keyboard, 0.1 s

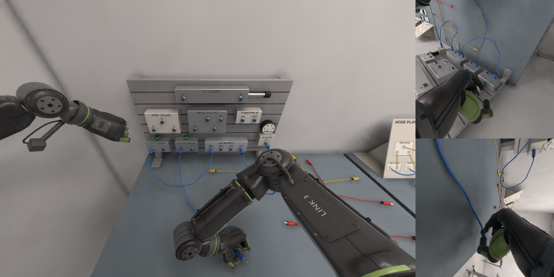R 112 569 124, 54 71 -45, 64 0 77, 5, tips 17 31 106, 19 55 108, 7 45 63, -10 43 56, -22 42 52. L -336 300 421, -30 61 73, -87 -50 6, 13, tips 17 -27 107, 17 -67 108, 6 -43 74, -10 -41 66, -21 -39 60. Base. Head 0 37. Camera 1444, 0 61 80, 100 0 0

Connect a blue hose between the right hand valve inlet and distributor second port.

R> d4 r2 w9 q3 x4
